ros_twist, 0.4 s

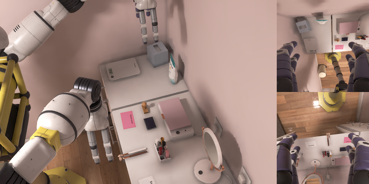R 549 -158 1087, 0 0 -100, -7 100 0, 202, tips 29 -117 235, 29 116 235, -29 116 235, -29 -116 235. L 832 425 1247, 0 0 -100, 7 -100 0, 202, tips 29 117 235, 29 -117 234, -29 -117 234, -29 117 234. Camera 736 -968 2301, 0 66 -75, 99 -9 -7

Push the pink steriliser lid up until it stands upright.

right_twist: {linear: {x: 0.000, y: -0.032, z: 0.000}, angular: {x: 0.00, y: 0.00, z: 0.00}}
right_gripper: {position: 0.202}
right_thumb: {thumb_x: 0.000, thumb_y: 0.000, thumb_z: 0.000}
right_index: {index_x: 0.000, index_y: 0.000, index_z: 0.000}
right_middle: {middle_x: 0.000, middle_y: 0.000, middle_z: 0.000}
right_ring: {ring_x: 0.000, ring_y: 0.000, ring_z: 0.000}
left_twist: {linear: {x: -0.001, y: -0.037, z: -0.020}, angular: {x: 0.00, y: 0.00, z: 0.00}}
left_gripper: {position: 0.194}
left_thumb: {thumb_x: 0.000, thumb_y: -0.030, thumb_z: 0.000}
left_index: {index_x: 0.000, index_y: 0.030, index_z: 0.000}
left_middle: {middle_x: 0.000, middle_y: 0.030, middle_z: 0.000}
left_ring: {ring_x: 0.000, ring_y: -0.030, ring_z: 0.000}
